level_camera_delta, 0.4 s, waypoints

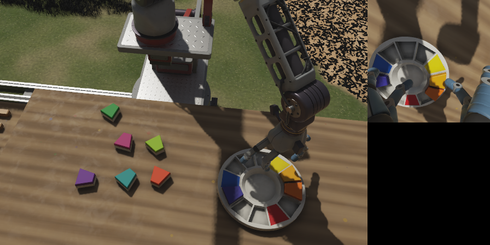R 264 797 446, 0 100 0, 94 0 35, 126, tips 18 -98 131, 18 104 128, -18 43 147, -18 -43 146. Camera 1716, 0 82 58, 100 0 0

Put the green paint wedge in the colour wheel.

R360487558500482500500t500500501i500500500m500500500r500500500
